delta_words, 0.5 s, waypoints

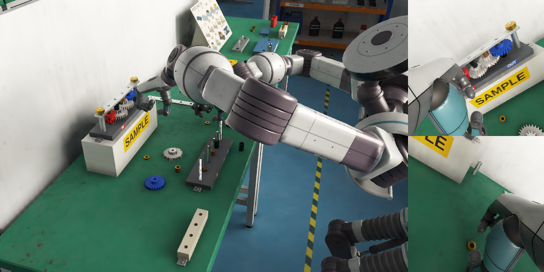R 17 854 1443, -5 100 2, -91 -5 42, 22, tips 24 28 133, 25 88 135, 9 54 93. L -176 672 1170, -7 100 2, 95 7 -31, 16, tips 25 -32 134, 25 -84 135, 8 -55 93. Base. Camera 877, 0 55 84, 100 0 0

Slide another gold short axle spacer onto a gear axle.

R left 1 down 21 away 1 tipaway 1 close 8t500505500i500493500m500500500 L right 0 open 1t500500500i500500500m500500500 B500500500
